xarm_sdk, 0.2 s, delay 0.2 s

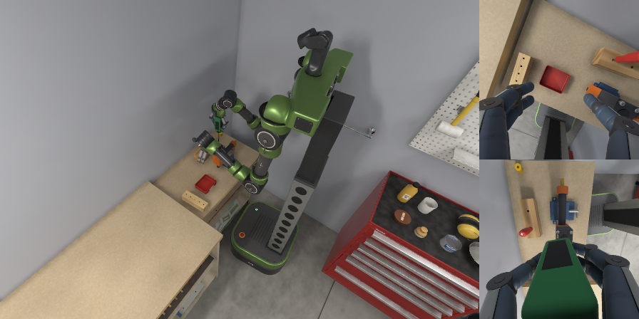R 492 -40 1125, -4 1 -100, -100 3 4, 36, tips 0 -26 144, 12 26 146, -12 28 146. L 482 143 1024, 17 4 -98, 23 -97 0, 76, tips 0 47 146, 12 -46 147, -12 -46 147. Base. Camera -116 1002 2218, 25 -60 -76, -88 -47 8
right.set_servo_cartesian([491.6, -39.7, 1125.4, 178.0, 0.4, -91.7])
right.set_gripper_position(242)
right.move_thumb(0.0, -26.2, 144.0)
right.move_index(11.5, 25.9, 145.8)
right.move_middle(-11.5, 27.6, 146.3)
left.set_servo_cartesian([482.0, 143.4, 1024.0, -179.8, -10.0, 13.3])
left.set_gripper_position(510)
left.move_thumb(0.0, 46.8, 145.8)
left.move_index(11.5, -45.9, 146.9)
left.move_middle(-11.5, -45.9, 146.9)
base.move(0.0, 0.0, 0.0)

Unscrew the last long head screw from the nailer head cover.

right.set_servo_cartesian([492.5, -40.6, 1116.9, 178.0, 0.4, -91.7])
right.set_gripper_position(141)
right.move_thumb(0.0, -1.5, 134.9)
right.move_index(11.5, 5.4, 139.2)
right.move_middle(-11.5, 5.4, 139.4)
left.set_servo_cartesian([481.9, 143.4, 1023.9, -179.9, -10.0, 13.3])
left.set_gripper_position(513)
left.move_thumb(0.0, 47.1, 145.8)
left.move_index(11.5, -46.3, 146.9)
left.move_middle(-11.5, -46.3, 146.9)
base.move(0.1, 0.0, 0.0)
